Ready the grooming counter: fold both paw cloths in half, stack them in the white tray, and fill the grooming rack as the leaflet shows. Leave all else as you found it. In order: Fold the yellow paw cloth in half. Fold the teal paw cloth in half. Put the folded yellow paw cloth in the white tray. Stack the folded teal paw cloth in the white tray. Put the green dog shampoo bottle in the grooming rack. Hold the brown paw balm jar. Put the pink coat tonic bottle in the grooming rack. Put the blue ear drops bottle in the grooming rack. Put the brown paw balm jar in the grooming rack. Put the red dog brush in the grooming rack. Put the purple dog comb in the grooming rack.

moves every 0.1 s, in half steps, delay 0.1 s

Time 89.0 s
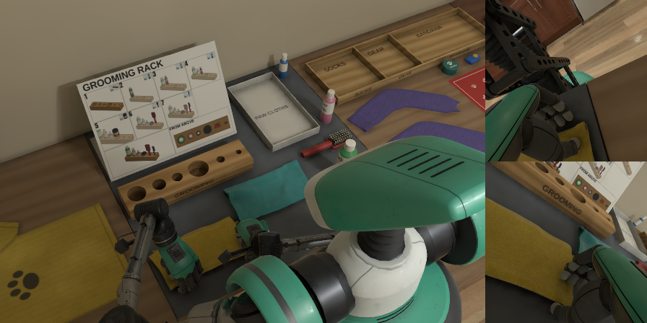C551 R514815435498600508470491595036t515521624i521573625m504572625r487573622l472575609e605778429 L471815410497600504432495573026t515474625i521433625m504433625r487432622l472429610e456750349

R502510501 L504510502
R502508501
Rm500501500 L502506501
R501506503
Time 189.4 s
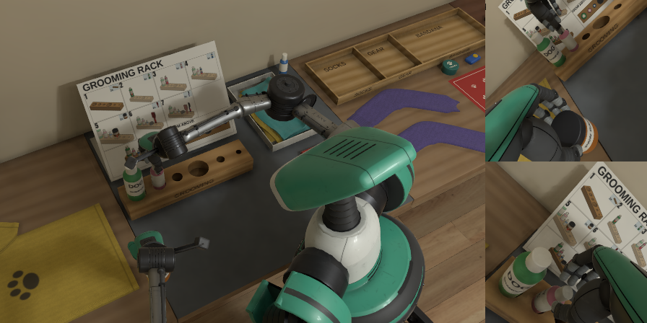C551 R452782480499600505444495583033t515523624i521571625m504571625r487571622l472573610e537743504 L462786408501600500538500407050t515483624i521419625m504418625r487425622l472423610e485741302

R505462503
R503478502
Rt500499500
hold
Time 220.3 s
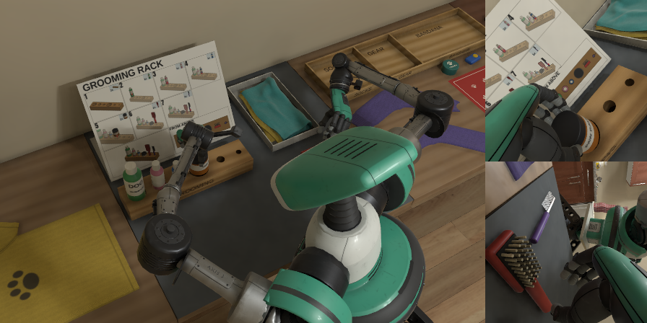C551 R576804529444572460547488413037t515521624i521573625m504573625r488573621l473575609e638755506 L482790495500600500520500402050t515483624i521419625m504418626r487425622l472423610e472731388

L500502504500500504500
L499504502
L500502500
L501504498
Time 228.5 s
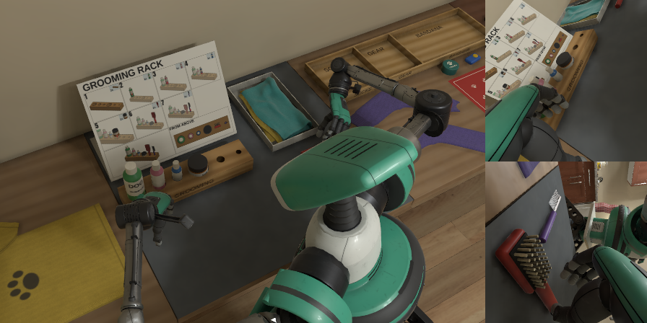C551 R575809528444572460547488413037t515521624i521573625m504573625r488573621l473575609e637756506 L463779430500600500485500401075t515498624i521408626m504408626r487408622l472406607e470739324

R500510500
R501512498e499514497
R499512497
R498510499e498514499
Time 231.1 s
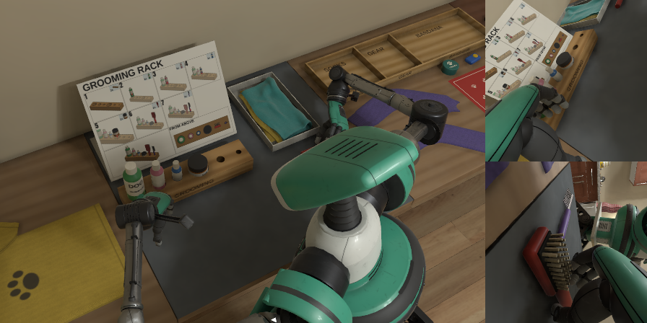C551 R575816528444572460547488413034t514521624i521571625m504570625r488571621l472572609e637763505 L463779430500600500485500401075t515498624i521408626m504408626r487408622l472406607e470738323

Rt501505500
Rt501513497i499494499m500497499
Rt500501500i500499500m500499500r500499500l500499500
Rt499502500i500497500m500495500r500495500l500495500
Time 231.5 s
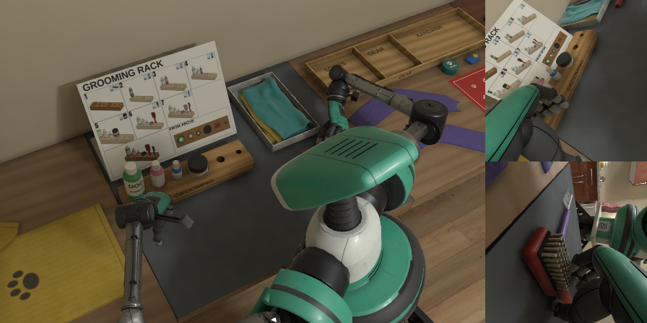C551 R575816528444572460547488413021t516530623i521566625m504567625r488568621l472571609e637763505 L463779430500600500485500401075t515498624i521408626m504408626r487408622l472406607e470738323

Rt499495502i500502501
Rt500497501m500495501r500495500l500495500
Rm500495500r500495500l500495500
Rt501509498i500495499m500498499
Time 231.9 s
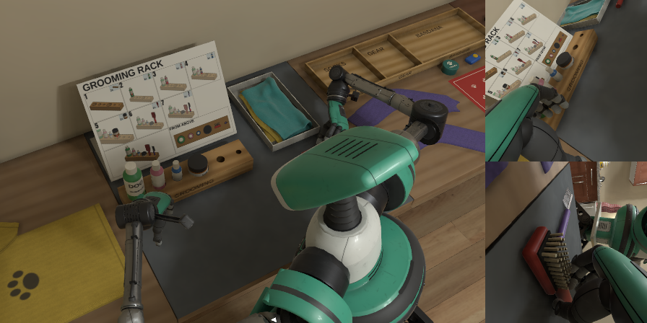C551 R575816528444572460547488413023t515527625i521567626m504563625r488564621l472566609e637763505 L463779430500600500485500401075t515498624i521408626m504408626r487408622l472406607e470738323

Rt502520494i500489497m501497497
Rt502527491i500486496m501495497
R500500500t501516495i500492498m501495498
Ri499490497m500493498r500499500l500499500
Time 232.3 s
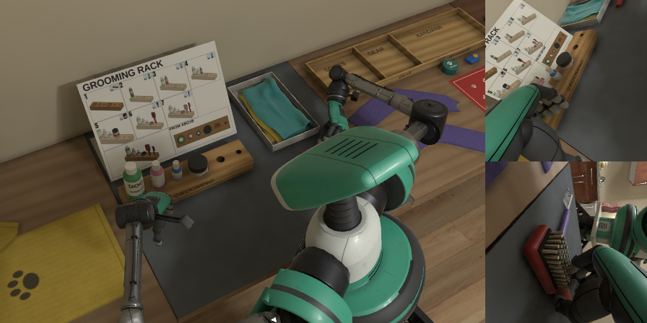C551 R575816528444572460547488413015t516533623i521564625m504562625r488560621l472562609e637763505 L463779430500600500485500401075t515498624i521408626m504408626r487408622l472406607e470738323

hold
Rt501515495i499489497r500498500l500498500
R500496500501500498500
R498490499
R498480499499502497500e502488501
R498470496498504496500e503480502
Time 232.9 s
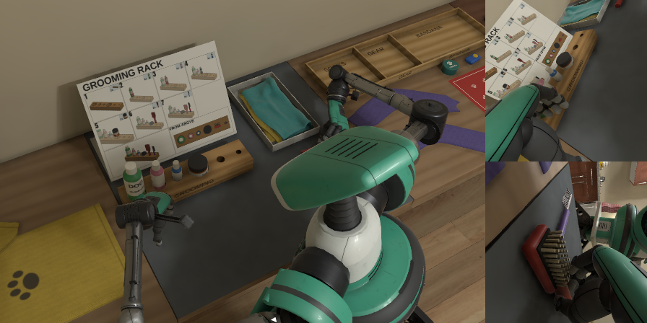C551 R575815528445573460547488413015t516533624i521564625m504562625r488558621l472560609e637763505 L463779430500600500485500401075t515498624i521408626m504408626r487408622l472406607e470738323

R498464496499504494500
R497466498499504494500t501518494i499488496m500493497e503484502
R497470501498502496500t502521492i499487495m501492497
R498478499t502524491i499485495
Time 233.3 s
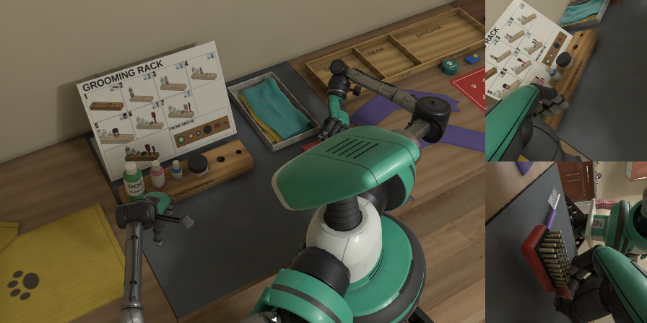C551 R575808528446575461544485411015t515533624i521564625m504561625r488558621l472560609e638759506 L463780430500600500485500401075t515498624i521408626m504408626r487408622l472406607e470739324

R500484500498502499500i500485495
hold
R503500499500500500500m500491497
R500500500
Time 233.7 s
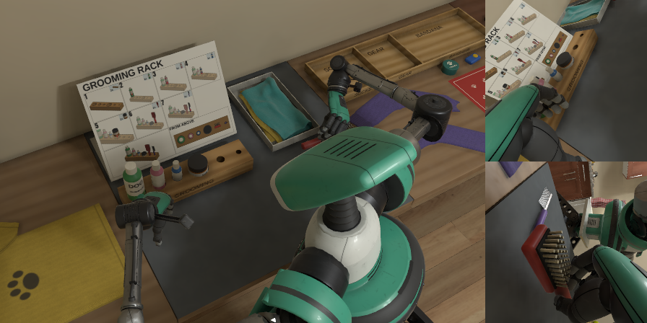C551 R575806528446575461543484411015t516533624i521564625m504562625r488558621l472560609e638759505 L463779430500600500485500401075t515498624i521408626m504408626r487408622l472406607e470739324

hold
hold
R498496499499502497500
R497490498499504494500
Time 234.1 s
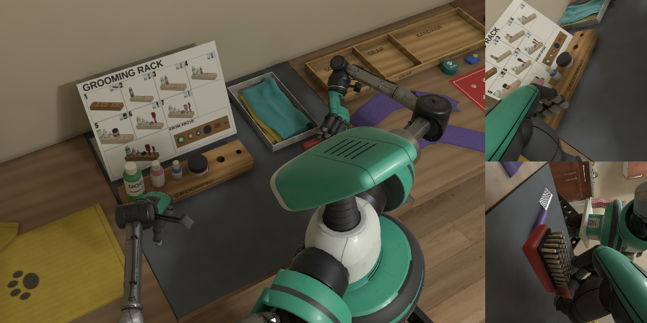C551 R574806528447575461543484411015t516533624i521564625m504561625r488558621l472560609e638759505 L463779430500600500485500401075t515498624i521408626m504408626r487408622l472406607e470739324

R493484496499504494500
R491480495498506492500
R489474495497508489500
R486470496494510487500
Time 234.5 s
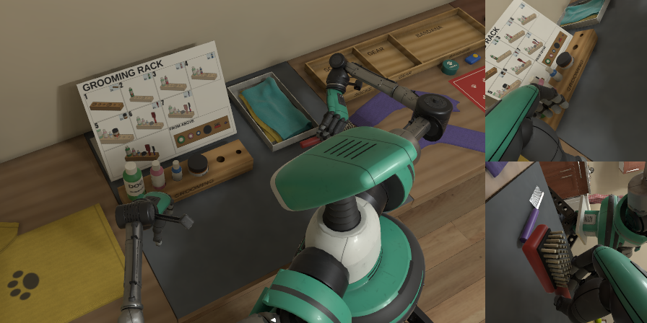C551 R573803527449577462539481410015t516533624i521564625m504561625r488558621l472560609e638758505 L463779430500600500485500401075t515498624i521408626m504408626r487408622l472406607e470739324

R483464494495510485500
R479462492494512482500
R477462491494514482500
R477466491494514482500
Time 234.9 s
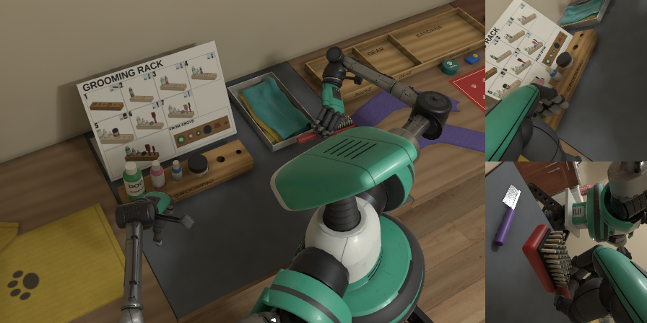C551 R569795525456582463527473408015t516533624i521564625m504561625r488558621l472560609e637757507 L463779430500600500485500401075t515498624i521408626m504408626r487408622l472406607e470739324

R479470492494512482500
R477472491493512484500
R476474493493514484500
R475476491494514482500
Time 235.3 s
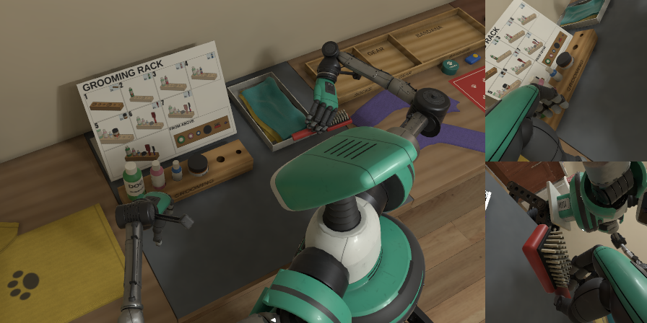C551 R565790524463585464515467407015t516533624i521564625m504561625r488558621l472560609e635755508 L463779430500600500485500401075t515498624i521408626m504408626r487408622l472406607e470739324

R475480491494514482500
R475482491494512482500
R474482493494512482500
R472482492494514482500
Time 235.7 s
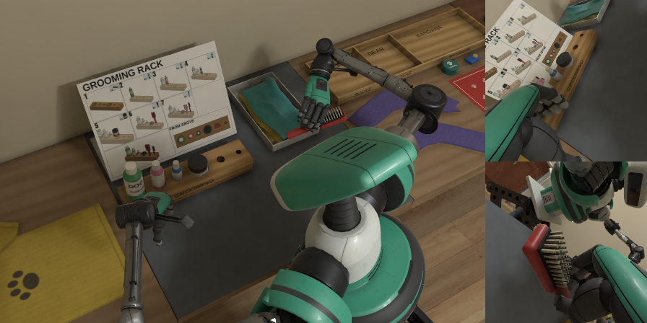C551 R560786522471589464502463407015t516533624i521564625m504561625r488558621l472560609e632754511 L463779430500600500485500401075t515498624i521408626m504408626r487408622l472406607e470739324

R473482490493514484500
R473482490493512484500
R472484492494512482500
R471484494494514482500
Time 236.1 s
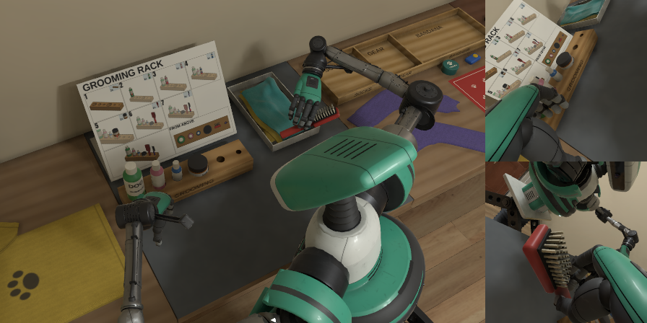C551 R554783520479590462489459409015t515533624i521564625m504561625r488558621l472560609e629752513 L463779430500600500485500401075t515498624i521408626m504408626r487408622l472406607e470739324

R471486494494514482500
R472486492494514482500
R470488491494514482500
R469488490494512482500
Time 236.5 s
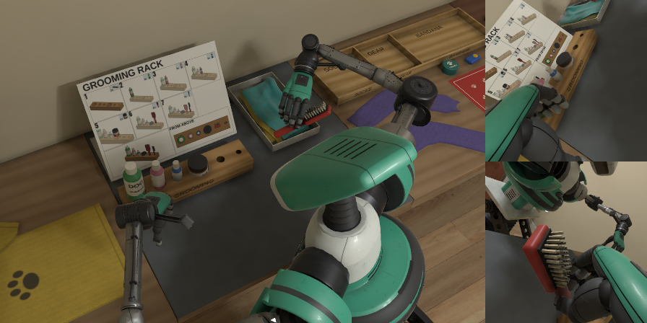C551 R549780518487591461475459413015t515533624i521564625m504561625r488558621l472560609e626751515 L463779430500600500485500401075t515498624i521408626m504408626r487408622l472406607e470739324

R468490492494512482500
R469492493494514482500
R469494493494514482500
R468494492493514484500
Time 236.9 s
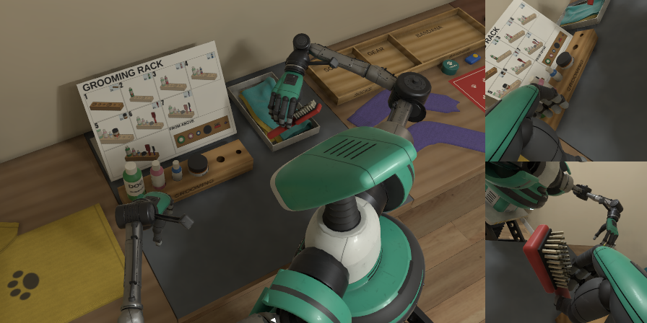C551 R543779516495591458462459417015t515533624i521564625m504561625r488558621l472560609e622750517 L463779430500600500485500401075t515498624i521408626m504408626r487408622l472406607e470739324

R466496493493514484500
R466498493494514482500
R466498493494512482500
R466500493496512483500
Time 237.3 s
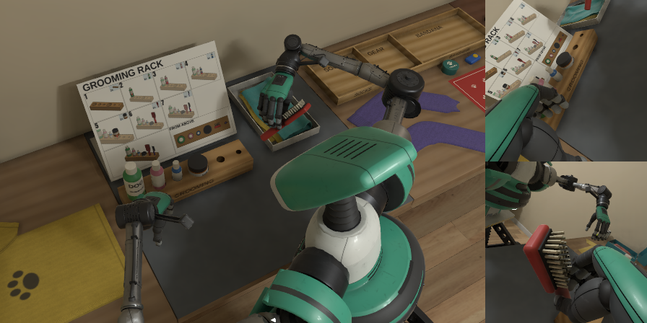C551 R537778515501589455451461422015t515533624i521564625m504561625r488558621l472560609e619749519 L463779430500600500485500401075t515498624i521408626m504408626r487408622l472406607e470739324

R468500494496512483500
R468500494494514482500
R468500494494514482500e476486509
R467500496494514482500
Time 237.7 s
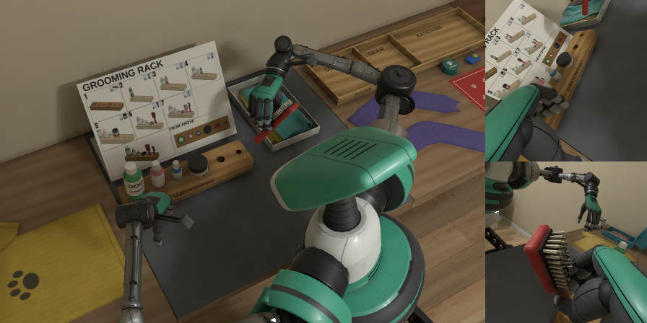C551 R530778513509587451438466429015t515533624i521564625m504561625r488558621l472560609e612747521 L463779430500600500485500401075t515498624i521408626m504408626r487408622l472406607e470739323

R467498496494512482500
R467502496494514482500
R464500497496514483500
R464500497496514483500
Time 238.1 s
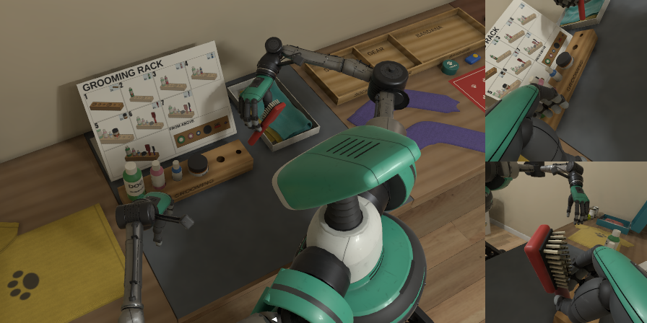C551 R523778512515583447428473436015t515533624i521564625m504561625r488558621l472560609e607746523 L463779430500600500485500401075t515498624i521408626m504408626r487408622l472406607e470738323

R464500497494512482500
R465500495494512482500e470488507
R463500496494514482500
R463498496494514482500t503523491m501491495
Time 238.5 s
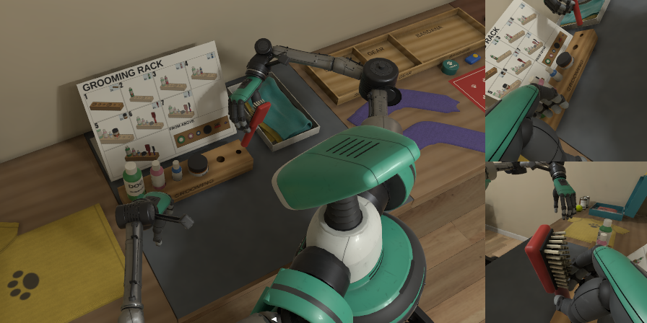C551 R516778511520579442419480444015t515533624i521564625m504561625r488558621l472560609e600744524 L463779430500600500485500401075t515498624i521408626m504408626r487408622l472406607e470738323

R461500495494514482500
R459502494494514482500
R458502493494514482500
R456502492496512483500
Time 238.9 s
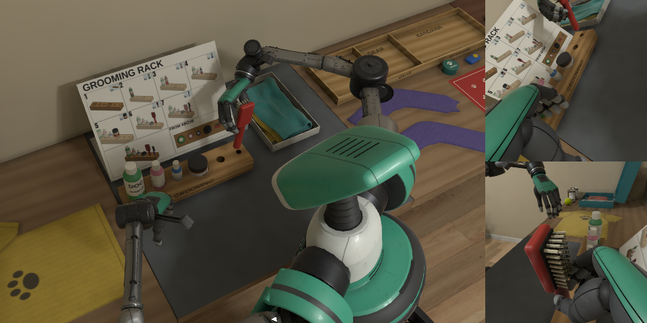C551 R508779510525574437412489453015t516533624i521564625m505561625r488558621l472560609e593743525 L463779430500600500485500401075t515498624i521408626m504408626r487408622l472406607e470738323

R456508492497512486500
R459516491496510488500e466510502
R466520491496508488500
R472520492498506492500e476520501
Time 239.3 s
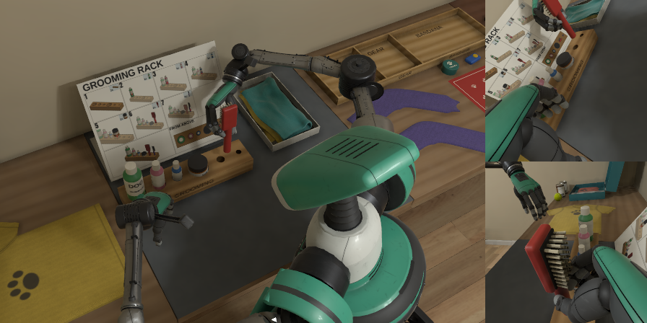C551 R499782508527569433409497459015t516533624i521564625m505561625r488558621l472560609e586744525 L463780430500600500485500401075t515498624i521408626m504408626r487408622l472406607e470739324

R480512495499506494500
R490510496
R497504498
hold
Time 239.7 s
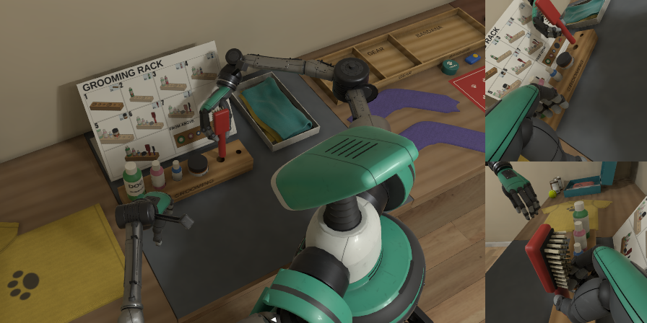C551 R497783507527568432408499462015t516533624i521564625m505561625r488558621l472560609e584746525 L463779430500600500485500401075t515498624i521408626m504408626r487408622l472406607e470738323

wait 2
R500498500
R500500500502504501500
R499502502502506501500
R499506502502508501500
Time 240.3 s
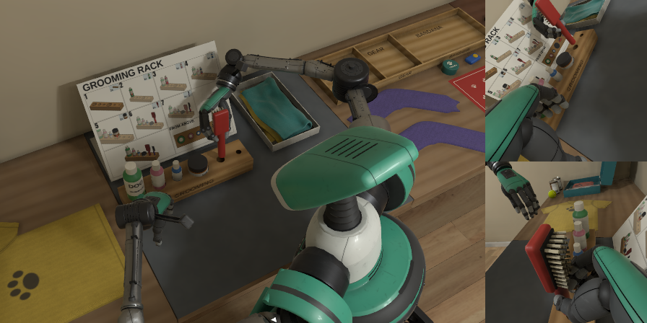C551 R496784507526569432407499463015t516533624i521564625m505561625r488558621l472560609e584746525 L463779430500600500485500401075t515498624i521408626m504408626r487408622l472406607e470738323

R499508502501506503500
R500510500501506503500
R500510500502506501500
R500510500
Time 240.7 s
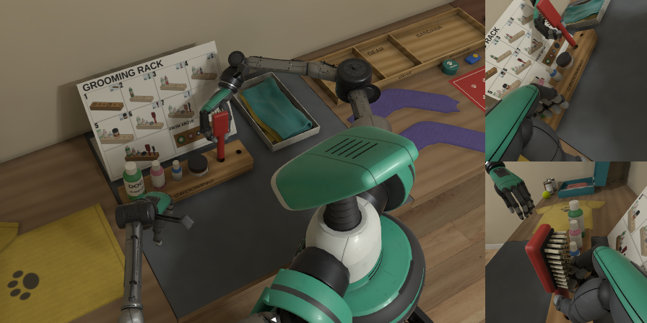C551 R496786507522569431405498468015t516533624i521564625m505561625r488558621l472560609e587746525 L463779430500600500485500401075t515498624i521408626m504408626r487408622l472406607e470738323

R500508500502504501500
R499506502
R502506501500500500500
R500508500
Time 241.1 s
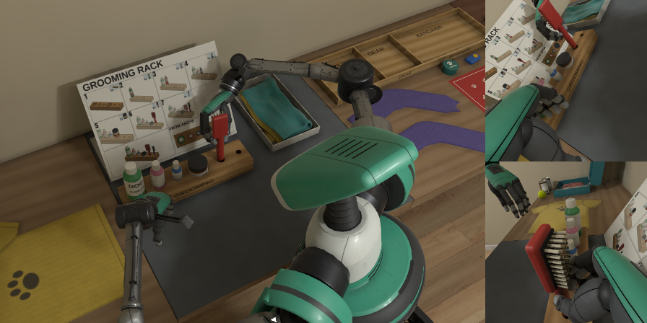C551 R496787507520570432405498470015t516533624i521564625m505561625r488558621l472560609e587747525 L463779430500600500485500401075t515498624i521408626m504408626r487408622l472406607e470738323

R501510498
R500510500
R500510500
R500510500
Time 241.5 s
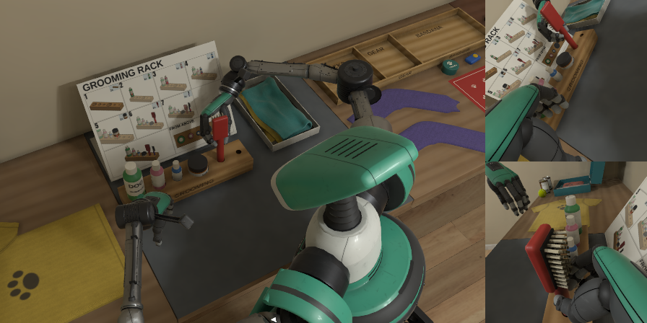C551 R496790507521570431405498469015t516533624i521564625m505561625r488558621l472560609e587747525 L463779430500600500485500401075t515498624i521408626m504408626r487408622l472406607e470738323

R500510500
R500510500
R501510498
R501510498
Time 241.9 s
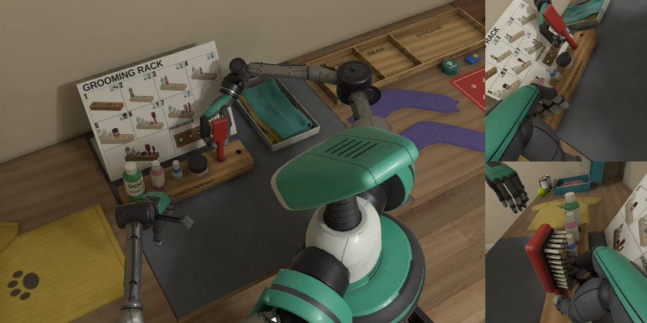C551 R496792507521570431405498469015t516533624i521564625m505561625r488558621l472560609e586748525 L463779430500600500485500401075t515498624i521408626m504408626r487408622l472406607e470738323

R502510501
R500512500
R500512500t503522491i499484494m500491496
R500510500
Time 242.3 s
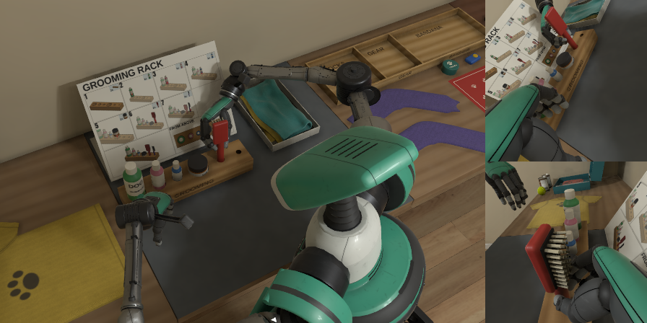C551 R496795507521570431405498469015t516533624i521564625m505561625r488558621l472560609e586749525 L463779430500600500485500401075t515498624i521408626m504408626r487408622l472406607e470738323

R500510500
R501510498
R501512498
R500510500
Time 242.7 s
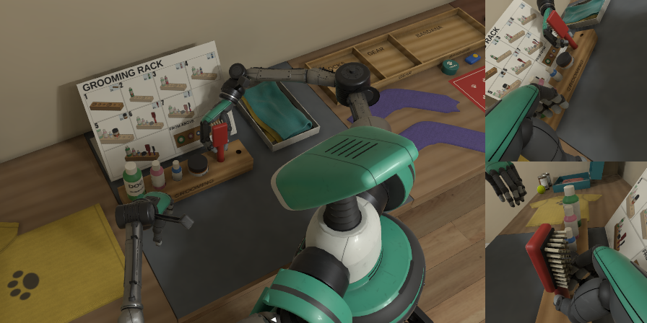C551 R496797507521570431405498469015t516533624i521564625m504561625r488558621l472560609e586750525 L463779430500600500485500401075t515498624i521408626m504408626r487408622l472406607e470738323

R500506500
R501498498
hold
R500498500
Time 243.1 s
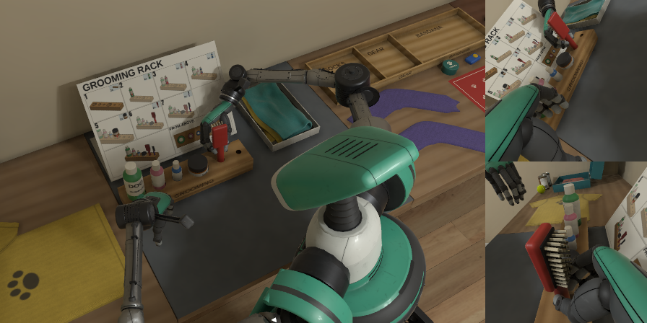C551 R496797507521570432405498469015t517533624i522564625m504561625r488558621l472560609e586750525 L463779430500600500485500401075t515498624i521408626m504408626r487408622l472406607e470738323

hold
hold
hold
R502500501t501516495i499489496m500494498
Rt500505499i500497499m500498499
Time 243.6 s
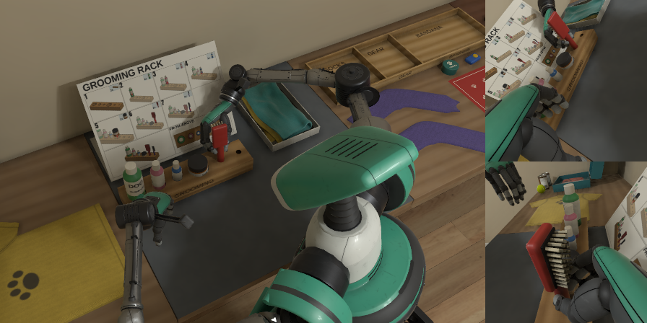C551 R496797507521570432405498469015t517533624i521564625m504561625r488558621l472560609e586750525 L463779430500600500485500401075t515498624i521408626m504408626r487408622l472406607e470738323

Rt500499500i500501500m500501500r500501500l500501500
Rt500499500i500501500m500502500r500502500l500502500
Rt500499500i500502500m500503500r500503500l500503500
Rm500502500
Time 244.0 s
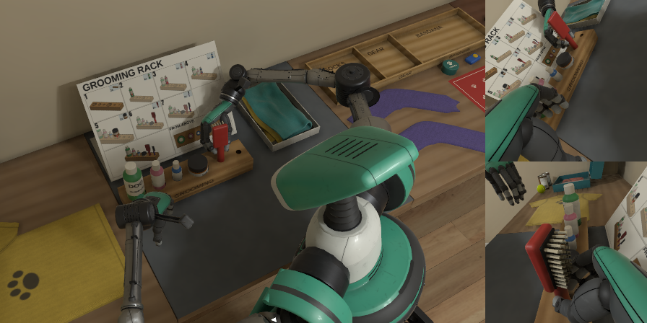C551 R496797507521570431405498469018t517531624i522566625m504562625r488559621l472561609e586750525 L463779430500600500485500401075t515498624i521408626m504408626r487408622l472406607e470738323

Rt500497500i500503500m500503500r500503500l500503500
Rt499494500i500504500m500505500r500509500l500509500
R502500501r500509500
Ri500501500
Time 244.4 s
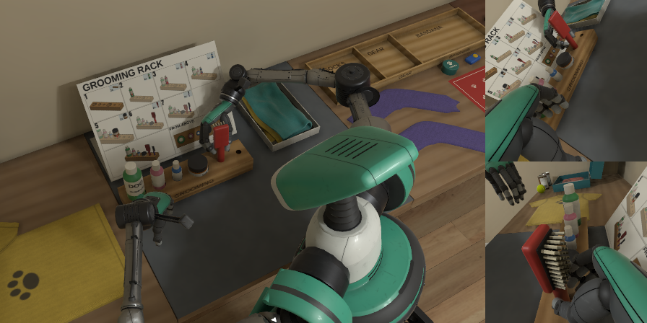C551 R496798507521570432405498469028t516526624i522570625m504568625r488567621l472569609e586750525 L463779430500600500485500401075t515498624i521408626m504408626r487408622l472406607e470738323

Rt499497500i499501500m500504500r500505500l500504500
R500498500t499494500i499504500m500506500r500506500l500506500
hold
R501498498
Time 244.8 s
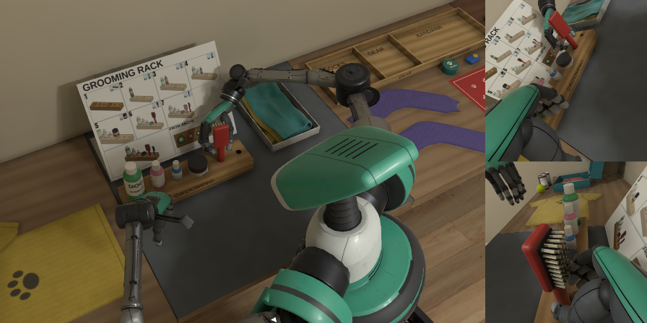C551 R496798507521570431405498469038t515521624i521573625m504573625r488574621l472576609e586750525 L463779430500600500485500401075t515498624i521408626m504408626r487408622l472406607e470738323

hold
hold
R502498501t500497500i500504500m500504500r500503500l500504500
Rt500494500i500506500m500506500r500505500l501505500
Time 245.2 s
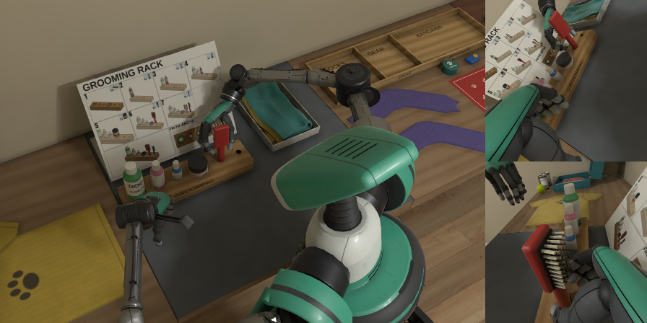C551 R496797507521570431405498469041t515519624i521575625m504575625r488576621l472577609e586750525 L463779430500600500485500401075t515498624i521408626m504408626r487408622l472406607e470738323

R500496500t500497500i500503500m500503500r500503500l500503500
R499490502t500493500i500506500m500506500r500507500l500506500
R499482502t500497500i500503500m500502500r500503500l500503500
R498472503t500492500i500508500m500508500r500508500l500508500
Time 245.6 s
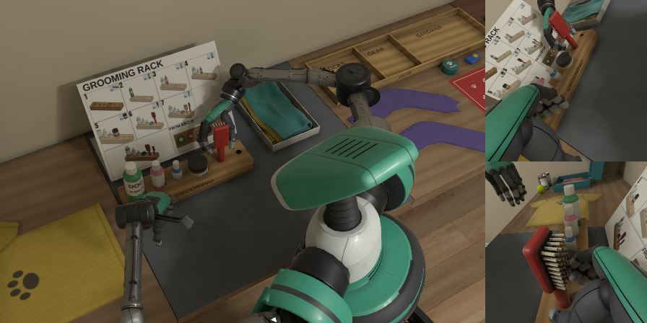C551 R496796508521570431405498469054t515512624i521581625m504581625r488582622l472584609e586750525 L463779430500600500485500401075t515498624i521408626m504408626r487408622l472406607e470738323

R498462503t500498500i500502500m500502500r500501500l500502500
R499452506t500493500i500506500m500507500r500506500l501503500
R499446506t500498500i500502500m500502500r500502500l500501500
R498440508t501493500i500507500m500507500r500507500l501504499
